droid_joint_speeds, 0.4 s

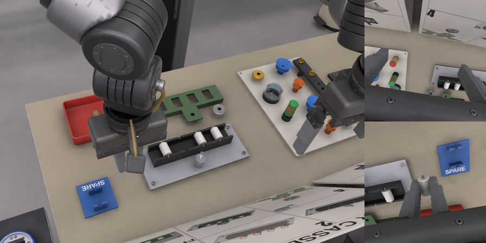R joints 83 31 -112 88 -64 -6 -38, 531 -266 80, 0 0 -100, 9 -100 0, 16. L joints 47 -15 -17 64 7 -112 16, 631 44 178, 0 0 -100, 0 -100 0, 110. Torso joints 891. Camera 856 -351 635, -54 29 -79, 33 94 12

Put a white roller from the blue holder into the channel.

[-0.06, -0.41, 0.05, 0.17, -0.09, -0.15, 0.57, 1.00, 0.00, 0.00, 0.00, 0.01, 0.00, -0.01, 0.00, 0.00, -0.002]
